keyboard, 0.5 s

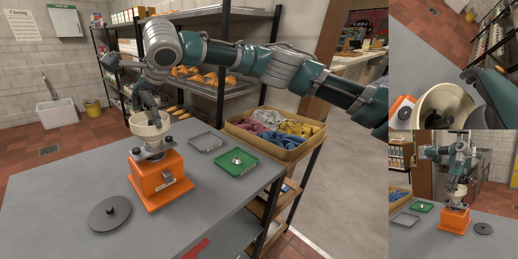R -138 212 461, 0 100 0, -60 0 80, 96, tips 15 -29 112, 21 124 112, 4 124 113, -13 124 110, -29 120 90. Base. Camera 467, 0 48 88, 100 1 0

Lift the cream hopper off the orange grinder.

> f2 s1 index -1 -2 1 middle 0 -3 2 ring 0 -3 2 little 1 -3 3
